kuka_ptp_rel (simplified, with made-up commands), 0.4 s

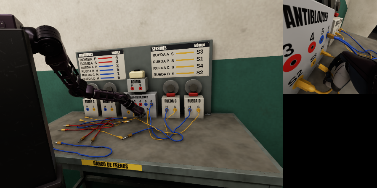R joints 41 12 109 70 -44 -31 40, 256 -622 26, 37 -23 -90, -64 -77 -7, 1, tips 16 27 90, 16 43 91, 5 37 53, -8 35 47, -18 35 43. Torso joints 884. Base. Camera -688 -199 423, 88 -41 -22, -44 -90 -7

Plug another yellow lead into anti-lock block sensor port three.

PTP_REL {A1 0.33, A2 1.16, A3 0.31, A4 -2.10, A5 -1.94, A6 0.86, A7 1.36}
GRIP(0.0)
